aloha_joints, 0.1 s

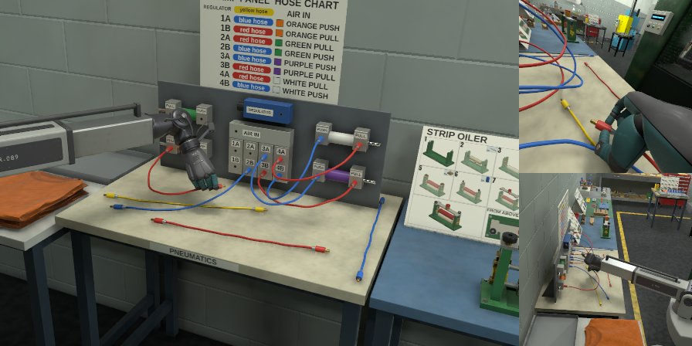R joints 19 89 212 -40 -85 121, 706 -365 62, 32 -21 -92, -64 -76 -5, 0, tips 18 37 104, 19 59 103, 7 32 69, -8 28 64, -17 31 55. Torso joints 574. Base. Camera -491 -1200 719, 80 46 -38, 51 -86 4
[0.336, 1.559, 0.212, -0.695, -1.477, 2.115, 0.00, 0.018, 0.037, 0.104, 0.019, 0.059, 0.103, 0.007, 0.032, 0.069, -0.008, 0.028, 0.064, -0.017, 0.031, 0.055, 0.574, 0.000, 0.000, 0.000]

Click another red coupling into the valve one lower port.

[0.313, 1.577, 0.214, -0.660, -1.356, 1.937, 0.00, 0.022, 0.063, 0.084, 0.025, 0.035, 0.082, 0.007, 0.033, 0.069, -0.008, 0.029, 0.063, -0.016, 0.031, 0.056, 0.574, 0.000, 0.000, 0.000]
